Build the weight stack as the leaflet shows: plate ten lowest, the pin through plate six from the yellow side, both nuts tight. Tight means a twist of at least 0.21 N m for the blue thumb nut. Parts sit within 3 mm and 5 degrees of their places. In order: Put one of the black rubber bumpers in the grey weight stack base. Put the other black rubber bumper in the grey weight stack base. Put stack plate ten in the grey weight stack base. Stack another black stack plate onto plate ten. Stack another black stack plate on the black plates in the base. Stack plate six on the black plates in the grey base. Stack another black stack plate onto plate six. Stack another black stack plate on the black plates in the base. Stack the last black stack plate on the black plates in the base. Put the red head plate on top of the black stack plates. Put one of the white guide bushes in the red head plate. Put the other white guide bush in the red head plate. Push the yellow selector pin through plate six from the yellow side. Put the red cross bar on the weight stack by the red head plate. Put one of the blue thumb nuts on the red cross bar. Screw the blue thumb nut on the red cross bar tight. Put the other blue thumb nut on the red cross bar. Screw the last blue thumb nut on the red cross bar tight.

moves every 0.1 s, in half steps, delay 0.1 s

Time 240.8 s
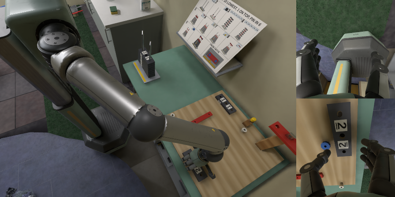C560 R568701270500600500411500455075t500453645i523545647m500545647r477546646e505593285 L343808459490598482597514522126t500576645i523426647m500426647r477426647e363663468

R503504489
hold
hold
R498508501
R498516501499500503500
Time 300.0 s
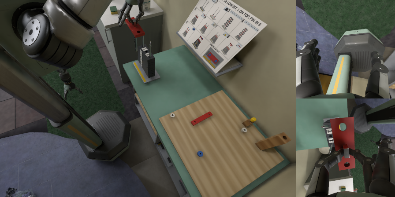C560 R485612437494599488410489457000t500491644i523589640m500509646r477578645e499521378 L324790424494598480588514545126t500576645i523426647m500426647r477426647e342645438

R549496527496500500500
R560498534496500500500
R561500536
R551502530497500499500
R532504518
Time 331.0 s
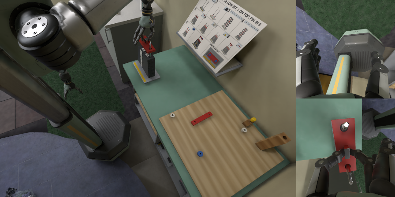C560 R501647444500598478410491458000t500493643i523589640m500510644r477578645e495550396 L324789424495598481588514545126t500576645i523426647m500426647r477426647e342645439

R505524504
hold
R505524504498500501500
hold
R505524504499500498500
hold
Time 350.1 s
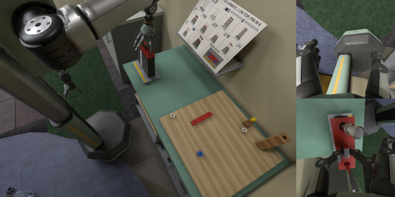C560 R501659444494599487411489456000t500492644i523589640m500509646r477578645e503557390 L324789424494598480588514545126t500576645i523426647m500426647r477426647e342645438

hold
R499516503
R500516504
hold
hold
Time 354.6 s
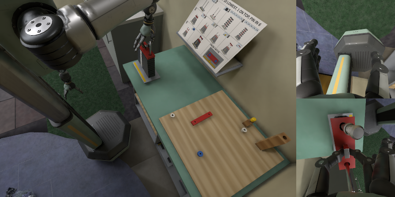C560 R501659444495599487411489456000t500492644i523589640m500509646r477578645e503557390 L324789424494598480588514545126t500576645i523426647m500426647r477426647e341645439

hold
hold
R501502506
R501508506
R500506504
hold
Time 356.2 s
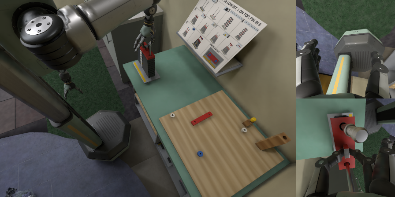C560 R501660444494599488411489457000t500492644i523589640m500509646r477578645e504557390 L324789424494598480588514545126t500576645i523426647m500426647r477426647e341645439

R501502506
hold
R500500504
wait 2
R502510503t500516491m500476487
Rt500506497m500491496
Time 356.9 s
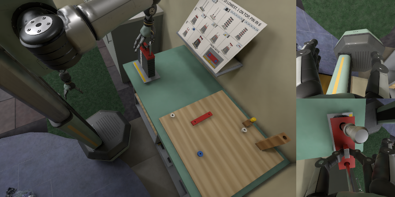C560 R501661444494599488410489457000t500491644i523589640m500509645r477578645e504558390 L324789424494598480588514545126t500576645i523426647m500426647r477426647e341645439

Rt500499500m500500501
Rm500501500
Rt500499500m500501500
R500508504
Rt500497500m500502500
Rt500492500i500504497m500507500r500508496
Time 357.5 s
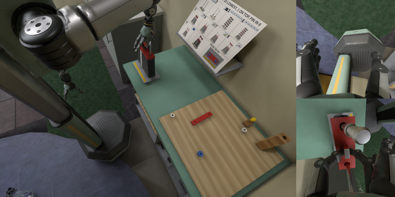C560 R501661444494599488410489457005t500489644i523589640m500511646r477578645e504558390 L324789424494598480588514545126t500576645i523426647m500426647r477426647e342645439

Rt500486500i500509493m500512500r500515491
Rt500484500m500512500r500516490
Rt500491500i500506495m500507500r500516490
Rt500497500m500502500r500512492
Ri500504497
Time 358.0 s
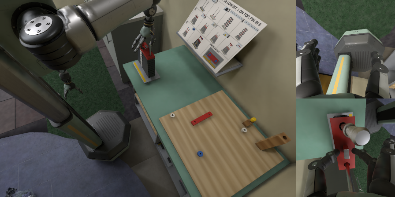C560 R501661444494599488410489457031t500475644i523593637m500524646r477597634e504558390 L324789424494598480588514545126t500576645i523426647m500426647r477426647e341645439

Ri500511491r500503497
Ri500510491
Ri500506494r500502498
Ri500503497r500502498
Ri500502498
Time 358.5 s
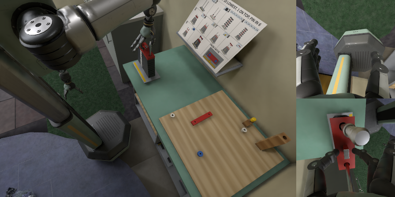C560 R501661444494599488410489457031t500475644i523599632m500523646r477598633e504558390 L324789424494598480588514545126t500576645i523426647m500426647r477426647e341645439

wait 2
Rr500503498
R503498505i500503498
R503490505r500504496
R501476506i500504496r500503497
R500462504
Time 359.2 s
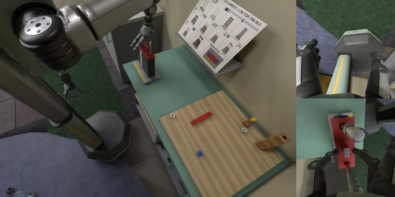C560 R501658444494599488410489457031t500475644i523601631m500523646r477601630e504556390 L324789424494598480588514545126t500576645i523426647m500426647r477426647e341645439

R502440503e514438473
R503420505
R501414506502500499500
R500422504503502498500t500497501m500503501e513428460
R501448502509502495500t500494501m500506501
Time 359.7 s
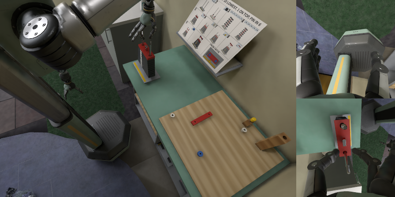C560 R501637444495599490410491457031t500475645i523603629m500524646r477602629e505542385 L324789424495598480588514545126t500576645i523426647m500426647r477426647e341645439

R499474503514502492500
R500492504515502493500t500496500
R503498505510500497500
R501502506503500498500
hold
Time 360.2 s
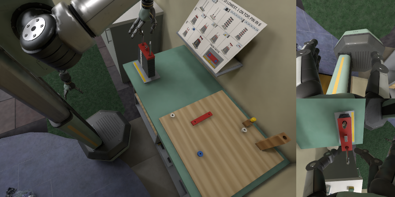C560 R501633443500600500409500458042t500470645i523603629m500529647r477602629e509538379 L324789424494598480588514545126t500576645i523426647m500426647r477426647e341645439

R499506505500500500500
hold
R502504503
hold
R501512506e508496481 L499516503e490504506
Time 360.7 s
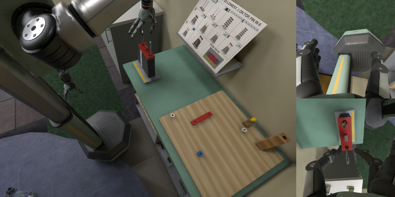C560 R501633443500600500409500458042t500469645i523603629m500529647r477602629e509538378 L324789424494598480588514545126t500576645i523426647m500426647r477426647e342645439

R501530506e508512481 L499532503e490522506
R500546504e509528480 L498548501e493538497
R500554504e510536482 L498560501e503548477
R502554503e510536482 L498560501e501550478
R502548503e508530481 L498552501e493542497
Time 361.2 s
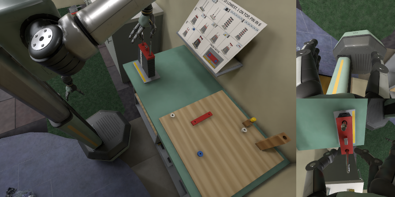C560 R501644443500600500409500458042t500469645i523603629m500529647r477602629e509548379 L324800424495598480588514545126t500576645i523426647m500426647r477426647e344656434

R500544504e508528481 L499550503e488536507
R500538507e508526481 L501544502e480530526
R501526506e506518480 L499532503e473518544
Le477504532
hold
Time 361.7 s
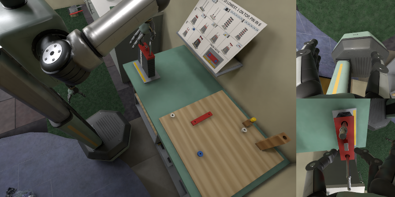C560 R501652444500600500409500458042t500469645i523603629m500529647r477602629e509556378 L324808424494598481588514545126t500576645i523426647m500426647r477426647e341663440

hold
hold
hold
R486496497500502500500
R470484485
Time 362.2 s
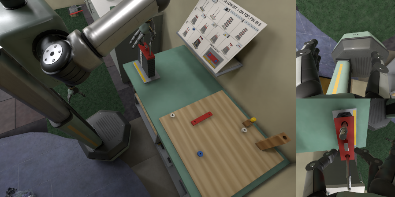C560 R500651443500600500409500458042t500469645i523603629m500529647r477602629e509556378 L324808424494598480588514545126t500576645i523426647m500426647r477426647e341663439

R451472462500504500500
R441470437500508500500
R453486414500508500500
R473506402498508501500e539484414
R502528398498508501500e540498408
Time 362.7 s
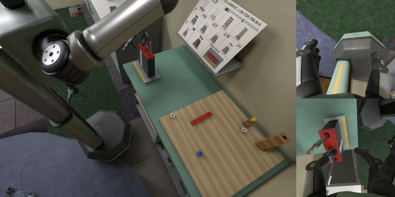C560 R488646423501600501407501464042t500469645i523603629m500529647r477602629e516551364 L324808424495598481588514545126t500576645i523426647m500426647r477426647e341663439

R524544404498508501500e542512403
R539556409498508501500e541526401
R550560412498508501500e537528394
R556562415498506501500e530530391
R562564416498506501500e521530392
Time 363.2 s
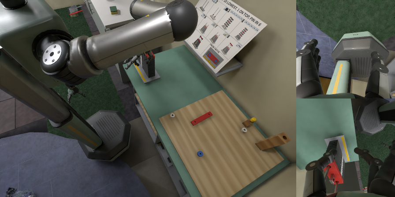C560 R499660398500600500405501470042t500469645i523603629m500529647r477602629e526559340 L324808424494598480588514545126t500576645i523426647m500426647r477426647e341663439

R564562420498508501500e515532389
R566560423500508500500
R570560423500508500500
R572558422499508498500e494548385
R572558422499508498500e486548387
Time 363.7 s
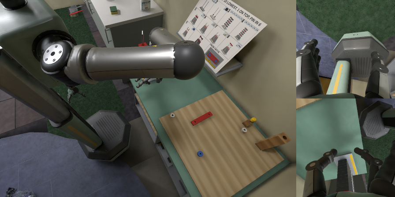C560 R517676375500600500403500477042t500469645i523603629m500529647r477602629e529571315 L324808424494598480588514545126t500576645i523426647m500426647r477426647e342663439

R574558421500508500500e477552388
R573558419500508500500e471546394
R571556420499506498500e468540405
R568558424499506498500e467534422
R566560423
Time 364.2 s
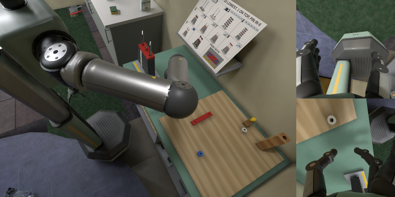C560 R536691353500600500401500484042t500469645i523603629m500529647r477602629e524583296 L324808424494598481588514545126t500576645i523426647m500426647r477426647e341663439

R554552435
R541542452
R526526473
R513512490
hold
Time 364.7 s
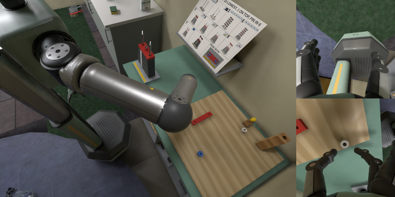C560 R546700341500600500401500484042t500469645i523603629m500529647r477602629e522586291 L324808424494598480588514545126t500576645i523426647m500426647r477426647e341663439

hold
R501502502
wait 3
R500510504
R501518506
R501530506e491514485
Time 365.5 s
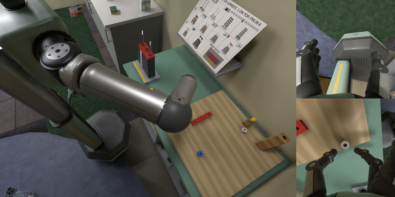C560 R545701341500600500401500484042t500469645i523603629m500529647r477602629e522587292 L324808424494598480588514545126t500576645i523426647m500426647r477426647e341663439

R501538506
R500538504
R500532504
R500522504500502500500
R501514502t500502500m500497500
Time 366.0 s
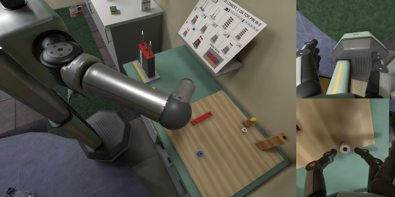C560 R546710341500600499401500484042t500469645i523603629m500529647r477602629e523591295 L324808424494598480588514545126t500576645i523426647m500426647r477426647e342663439

Rt500506500m500494500
Rt500509500
Rt500505500m500494500
Rt500505500m500494500
Rt500502499i500500501m500496499
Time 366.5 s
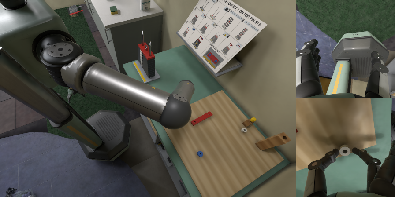C560 R546710341500600500401500485029t500476645i523603629m500522647r477602629e523591295 L324808424494598480588514545126t500576645i523426647m500426647r477426647e342663439

Rt500506498i500497503m500492497r500498502 L499508503
Rt500501500i500499501m500498500r500501500
Rt500505499i500498501m500493498r500498501
Rt500508498i500498502m500487496r500495504
Rt500511497i500495504m500483494r500493506
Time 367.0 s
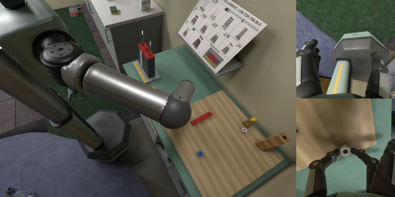C560 R546710341500600500401500485024t500478645i523599632m500519647r477600631e523591295 L324808424494598480588514545126t500576645i523426647m500426647r477426647e342663439

Ri500494505r500494505
Ri500494505r500496503
Ri500494504m500486495r500496503
Rt500509497m500487495
R500500504m500488496r500497502
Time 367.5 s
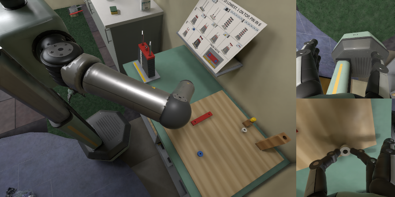C560 R546710341500600500401500485022t500479645i523589640m500518646r477591639e523591295 L324808424494598480588514545126t500576645i523426647m500426647r477426647e342663439

R500492504t500508497
R499480505i500503498
R490458518500498500500
R480440533500494500500r500499500
R465428554500490500500
